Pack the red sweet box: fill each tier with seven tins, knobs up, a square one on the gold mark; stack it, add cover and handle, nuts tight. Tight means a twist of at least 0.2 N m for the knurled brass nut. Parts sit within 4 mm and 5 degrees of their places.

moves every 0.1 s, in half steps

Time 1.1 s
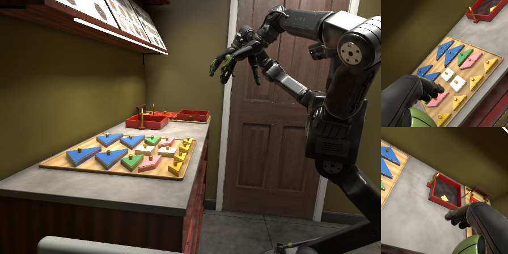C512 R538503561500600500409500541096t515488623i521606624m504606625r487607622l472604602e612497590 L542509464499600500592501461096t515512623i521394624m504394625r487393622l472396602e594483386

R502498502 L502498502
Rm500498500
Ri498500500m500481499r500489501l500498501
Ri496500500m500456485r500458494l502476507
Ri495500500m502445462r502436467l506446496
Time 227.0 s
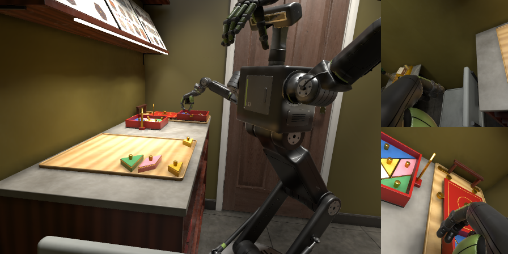C512 R493563654490599502411490544026t515526624i524567625m506567625r490540566l479539560e583542612 L530484406500600499592501538096t515512623i521394624m504394625r487393622l472396602e622459388

R460498406500484500500e496506499
R460496406500484500500e492506499
R462496405500484500500e488504502
R462498405500484500500e487500505
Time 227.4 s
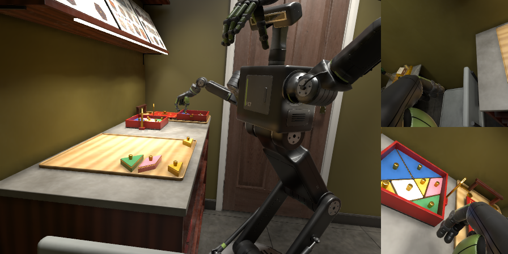C512 R485562634490599501406490533026t515526624i524567625m506567625r490540566l479539560e581544612 L530484406500600499592501538096t515512623i521394624m504394625r487393622l472396602e622459388

R464500405498484500500e481500506
R464498405500484500500e477498508
R464498405500484500500e472496511
R466498405500484498500e466494512
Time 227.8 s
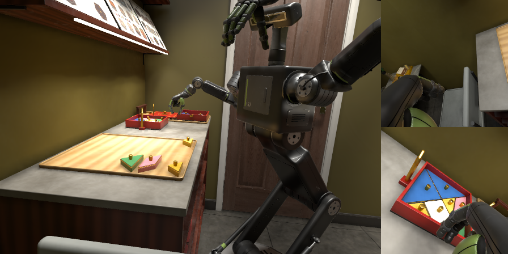C512 R477563614490600500403490521026t515526624i524567625m506567625r490540566l479539560e577543613 L530484405500600499592501538096t515512623i521394624m504394625r487393622l472396602e622459388

R468498404500484498500e461492511
R468498402500484500500e457488512
R467498400500486500500e452486513
R470498402500486500500e446482514
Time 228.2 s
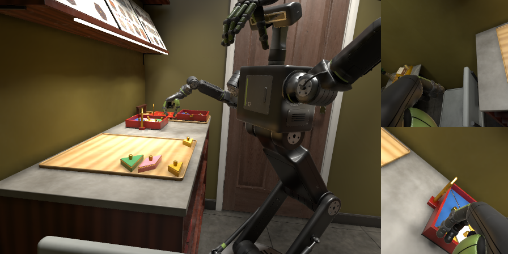C512 R470563593491600499401491510026t515526624i524567625m506567625r490540566l479539560e567541616 L530484405500600499592501538096t515512623i521394624m504394625r487393622l472396602e622459388

R470498404500484500500e442478515
R472500403500484500500e435474512
R474498401500484500500e428466509
R474498403500484500500e424458506
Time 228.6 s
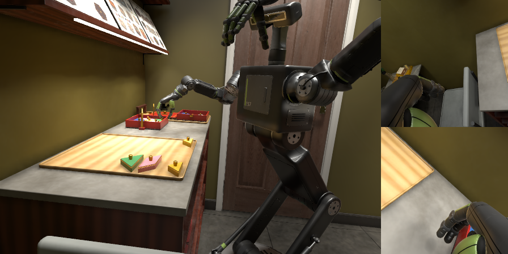C512 R464563572491600499400491499026t515526624i524567625m506567625r490540566l479539560e553534619 L530484405500600499592501538096t515512623i521394624m504394625r487393622l472396602e622458388

R476498403500484500500e418444505
R476496403500484500500e412428498
R478498400500484500500e406422489
R478498400498484502500
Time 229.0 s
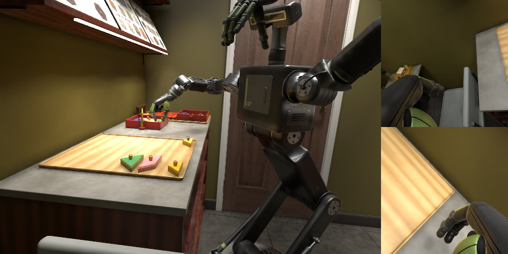C512 R459562551491600498401491487026t515526624i524567625m506567625r490540566l479539560e533519618 L530484405500600499592501538096t515512623i521394624m504394625r487393622l472396602e622458388

R480504400498484500500
R480496400500486500500
R482498400500486500500
R483498399500484500500
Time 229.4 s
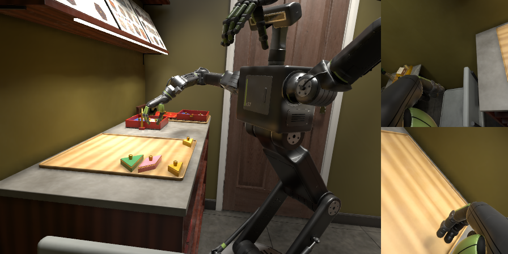C512 R455563532492600497403491477026t515526624i524567625m506567625r490540566l479539560e513506608 L530484405500600499592501538096t515512623i521394624m504394625r487393622l472396602e622459388

R486498401500484500500
R486498401500484502500
R488498403498484502500
R488496403498484500500
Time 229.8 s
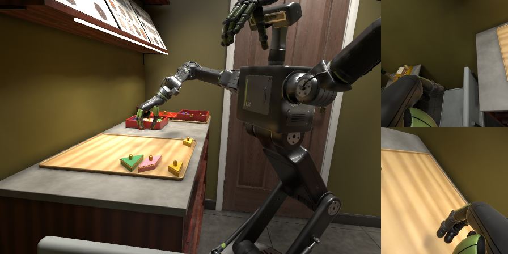C512 R452563508492600497407491464026t515526624i524567625m506567625r490540566l479539560e497499592 L530484405500600499592501538096t515512623i521394624m504394625r487393622l472396602e622459388

R488496403500486500500
R490498400500486500500
R492498402500484502500
R492498402500484502500
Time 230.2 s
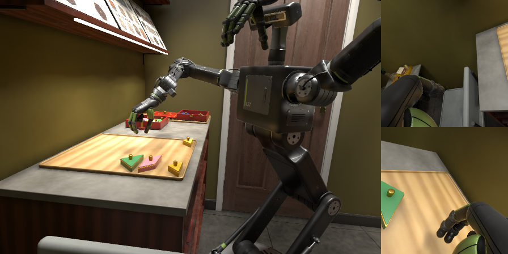C512 R449563487493600496412492454026t515526624i524567625m506567625r490540566l479539560e486497574 L530484405500600499592500538096t515512623i521394624m504394625r487393622l472396602e622459388

R492496402498484500500e470492414
R492498404498484500500e476492415
R493500406498486502500
R495508416500488502500
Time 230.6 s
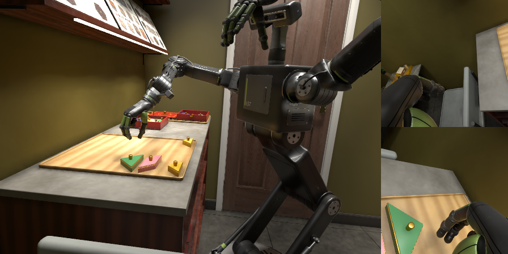C512 R447563465493600495418492444026t515526624i524567625m506567625r490540566l479539560e480496556 L530485405500600499592500538096t515512623i521394624m504394625r487393622l472396602e622458387

R495514430500488500500
R499524451498492500500
R501530471498496502500
R500526488
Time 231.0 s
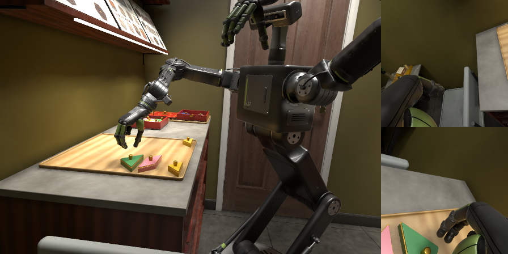C512 R446568453493600495421492439026t515526624i524567625m506567625r490540566l479539560e479500545 L530484405500600499592500538096t515512623i521394624m504394625r487393622l472396602e622458387

R501516496
R500506500
hold
R502498502500498500500
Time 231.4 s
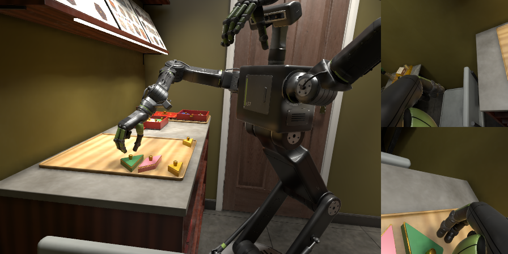C512 R446571452493600495421491439026t515526624i524567625m506567625r490540566l479539560e478502544 L530484405500600499592500538096t515512623i521394624m504394625r487393622l472396602e622458387

R503498504
R501498504
hold
hold
hold
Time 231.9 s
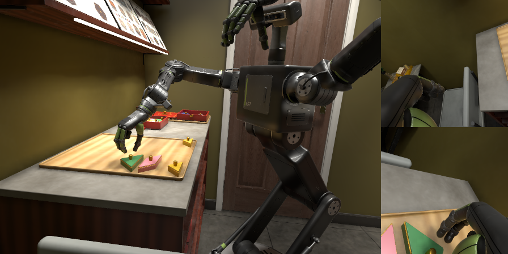C512 R446571452493600495422492438026t515526624i524567625m506567625r490540566l479539560e478502544 L530484405500600499592500538096t515512623i521394624m504394625r487393622l472396602e622458387

Re502494498
R503498506
R503498508
hold
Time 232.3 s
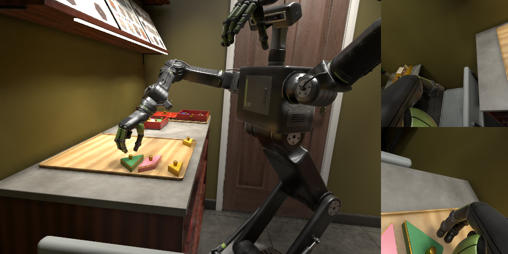C512 R447571453493600495422491438026t515526624i524567625m506567625r490540566l479539560e479501544 L530484405500600499592500538096t515512623i521394624m504394625r487393622l472396602e622459388

hold
hold
R504502501
R506508499498500500500
R506514499
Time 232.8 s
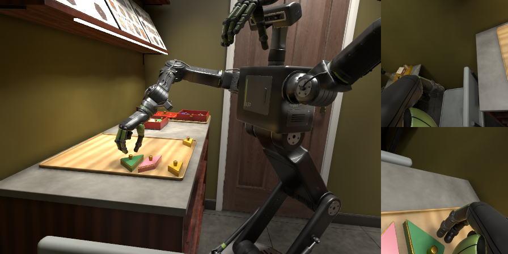C512 R447572453493600495422491438026t515526624i524567625m506567625r490540566l479539560e479502544 L530484405500600499592500538096t515512623i521394624m504394625r487393622l472396602e622459388

R506518501
R504516501
R502514502
R500508502
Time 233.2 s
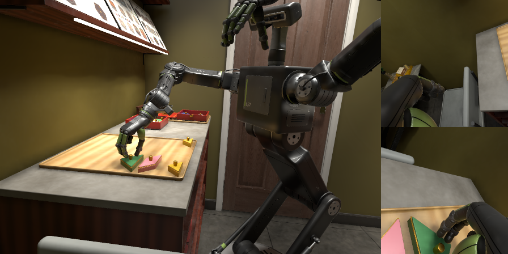C512 R448576452493600494422491438026t515526624i524567625m506567625r490540566l479539560e478504544 L530484405500600499592500538096t515512623i521394624m504394625r487393622l472396602e622459388

R501504504
hold
hold
hold
Rt500505500i500496500m500495500
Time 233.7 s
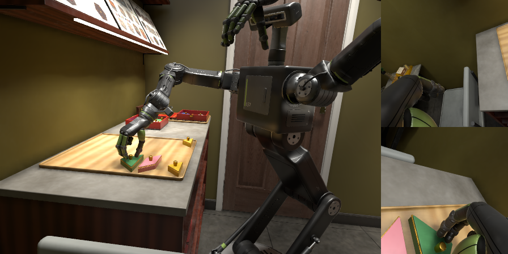C512 R448577453493600494422491438026t515526624i524567625m506567625r490540566l479539560e478505544 L530484405500600499592500538096t515512623i521394624m504394625r487393622l472396602e622459388

hold
Rt500505500i500496500m500494500
Rt500504500i500496500m500494500
Rt500504500i500496500m500495500
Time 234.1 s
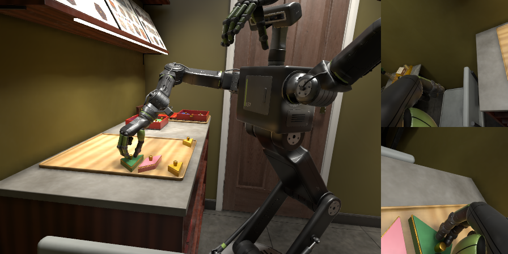C512 R448577453493600494422491438014t515532624i524562625m506560626r490540566l479539560e478505544 L530484405500600499592500538096t515512623i521394624m504394625r487393622l472396602e622459388

Rt500504500i500496500m500494500
Rt500504500i500496500m500494500
Ri500496500m500499499
Rt500499500i500496500
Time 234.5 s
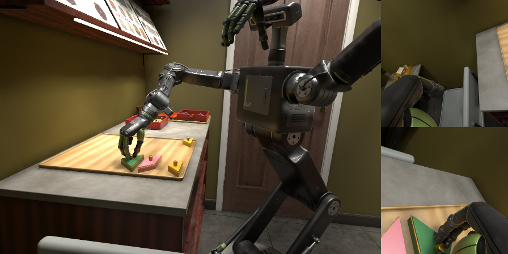C512 R448577453493600494422491438008t515534625i524558625m507557626r490540566l479539560e478505544 L530484405500600499592500538096t515512623i521394624m504394625r487393622l472396602e622459388

R502500502i500495500
Rt500505499i500499500m500496499
Rt501512497i499498499m499494499r500501498l500501498
Rt501514496i499498498m499494498r500500497l501500497
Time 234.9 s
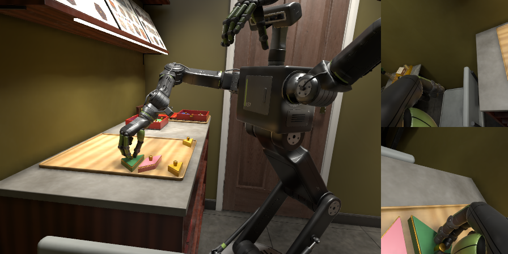C512 R448577453493600494422491438006t515535625i524557626m506556626r490540565l479539559e478505544 L530484405500600499592500538096t515512623i521394624m504394625r487393622l472396602e622459388

R500498502t501512496i499497498
Ri499495498m500494497r500500497l501500497
Rr500500497
Ri499494498l500500498
Rt500510497m500494498r500500497l500500498
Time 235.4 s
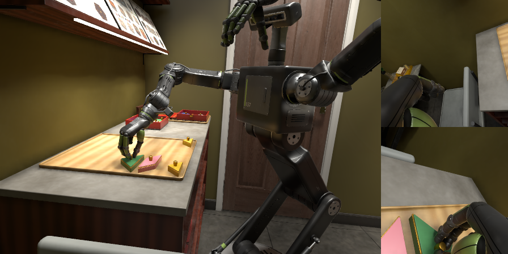C512 R448577453493600494422491438005t516537624i524557625m506556625r490540561l479539555e478505544 L530484405500600499592500538096t515512623i521394624m504394625r487393622l472396602e622459388

hold
R502490502r500501497l500501498
R503478504
R501462506
